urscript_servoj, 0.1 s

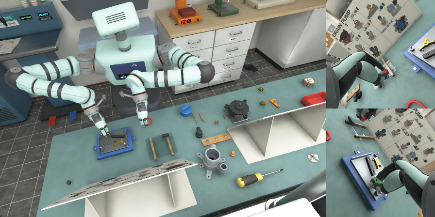R joints 111 76 -94 136 -137 65 -126, 460 -124 58, 0 0 -100, 90 44 0, 13, tips 13 25 104, 17 49 105, 4 51 105. L joints 106 52 -72 126 107 -121 146, 475 68 103, 0 0 -100, -99 -17 0, 3, tips 15 -28 104, 15 -49 105, 5 -38 53. Torso joints 156. Base. Camera 973 164 738, -67 0 -74, 9 99 -8
servoj([1.9398, 1.3186, -1.6333, 2.3726, -2.3931, 1.1358, -2.1942]) # right
rq_move(215) # right
set_thumb([0.013, 0.025, 0.104]) # right
set_index([0.017, 0.049, 0.105]) # right
set_middle([0.004, 0.051, 0.105]) # right
servoj([1.8491, 0.9098, -1.2554, 2.1934, 1.8729, -2.1161, 2.5463]) # left
rq_move(247) # left
set_thumb([0.015, -0.028, 0.104]) # left
set_index([0.015, -0.049, 0.105]) # left
set_middle([0.005, -0.038, 0.053]) # left
set_torso([0.156])
set_base([0.000, 0.000, 0.0000])

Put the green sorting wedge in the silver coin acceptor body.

servoj([1.9391, 1.3112, -1.6329, 2.3689, -2.3961, 1.1378, -2.1911]) # right
rq_move(255) # right
set_thumb([0.014, 0.040, 0.099]) # right
set_index([0.017, 0.040, 0.102]) # right
set_middle([0.004, 0.044, 0.102]) # right
servoj([1.8457, 0.9144, -1.2546, 2.1975, 1.8701, -2.1145, 2.5443]) # left
rq_move(255) # left
set_thumb([0.017, -0.043, 0.099]) # left
set_index([0.016, -0.034, 0.099]) # left
set_base([0.000, 0.000, -0.0001])
